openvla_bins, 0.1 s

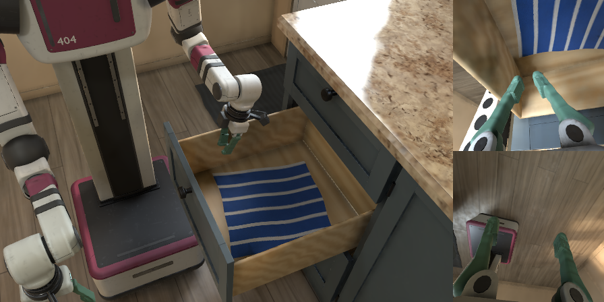R -337 321 880, -1 67 75, -92 28 -27, 100. L -3 -15 1237, -25 69 68, 35 72 -60, 18. Camera 1506, 1 -67 -74

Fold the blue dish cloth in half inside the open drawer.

128 133 133 128 128 128 255 128 133 133 128 128 128 47
